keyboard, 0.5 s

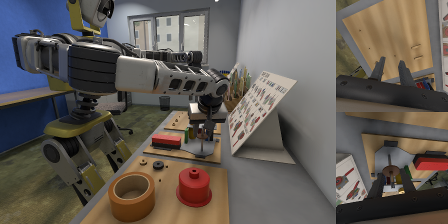R 114 249 545, -3 89 45, -100 0 -6, 38. L 131 202 874, 0 100 1, 64 0 -76, 33. Base. Camera 323, -1 30 95, 100 2 0

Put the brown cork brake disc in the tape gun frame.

R> d2 f48 x10
